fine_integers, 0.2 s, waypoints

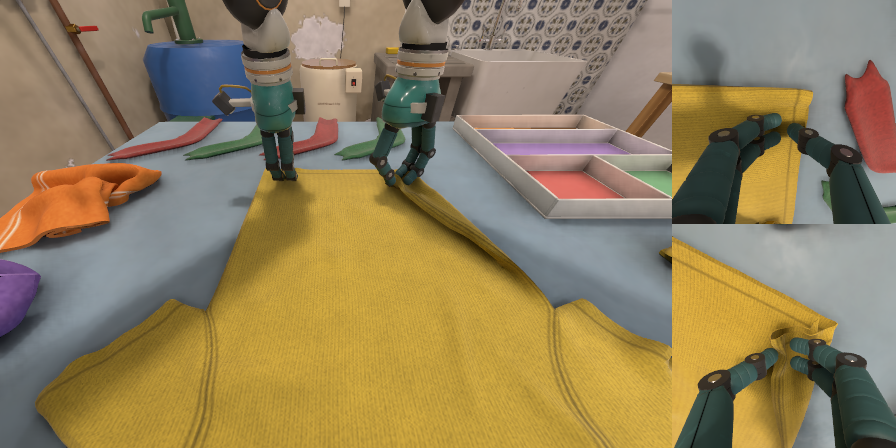R 552 -105 21, -1 1 -100, 49 -87 -2, 12, tips 0 -15 143, 12 14 145, -12 14 145. L 579 86 19, 15 0 -99, 99 0 15, 6, tips 0 12 146, 12 -11 147, -12 -11 147. Base. Head 0 41. Camera 192 0 228, 75 0 -66, 0 -100 0
55225,-10527,2053,-30261,-7898,107,1220,0,-1500,14322,1151,1439,14497,-1151,1420,14509,57897,8618,1930,21477,21435,1605,590,0,1223,14554,1151,-1084,14655,-1151,-1071,14659,0,0,0,-11,7192

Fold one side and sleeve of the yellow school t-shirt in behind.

55378,-10835,2051,-30260,-7884,102,574,0,-1166,14224,1152,1049,14397,-1151,1025,14406,57883,8627,1730,21478,21436,1604,846,0,1251,14564,1152,-1319,14746,-1151,-1248,14746,3,-1,0,-11,7209
